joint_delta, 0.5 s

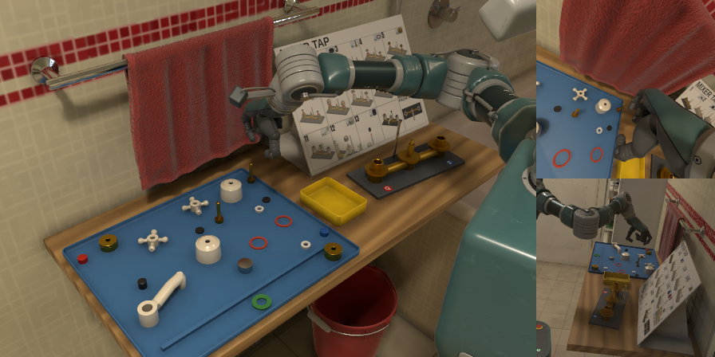R joints 79 55 -74 112 -130 92 -102, 568 -215 158, 0 0 -100, 90 -43 0, 33, tips 16 14 109, 16 80 111, 6 44 74, -10 41 66, -22 39 60. Torso joints 631. Base. Camera 49 486 698, 48 -67 -57, -81 -58 1

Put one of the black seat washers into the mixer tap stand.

R432506466451424451564487t501508498i501491497m500500501r500500500l500500500
